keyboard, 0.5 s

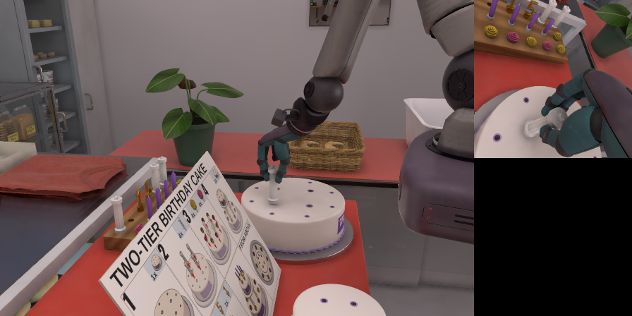R 76 376 896, -2 100 -1, -69 -1 73, 11, tips 15 32 124, 24 57 125, 6 59 125, -10 43 56, -22 42 51. Base. Camera 539, -1 35 94, 100 2 0

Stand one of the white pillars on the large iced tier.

> d1 f2 w1 x11 thumb 0 -7 2 index 1 4 2 middle 0 3 2
